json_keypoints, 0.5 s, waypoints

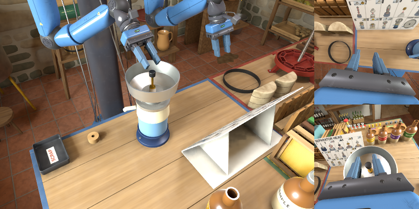R 445 -3 372, 84 8 -54, 9 -100 -1, 34. L 434 344 302, 32 12 -94, -13 -98 -17, 39. Base. Camera 987 -316 776, -61 38 -69, 52 85 1
{"right": {"points": [344.8, -12.9, 436.6, 442.6, 24.0, 371.8, 447.6, -30.0, 371.4]}, "left": {"points": [394.8, 329.9, 414.2, 429.8, 315.7, 296.6, 437.3, 373.2, 306.6]}, "base": [0.0, 0.0, 0.000]}

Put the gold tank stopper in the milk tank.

{"right": {"points": [345.1, -12.3, 449.4, 440.2, 54.2, 384.7, 450.7, -59.3, 383.9]}, "left": {"points": [394.9, 329.9, 414.2, 429.9, 315.7, 296.6, 437.4, 373.2, 306.6]}, "base": [0.2, -0.1, 0.000]}
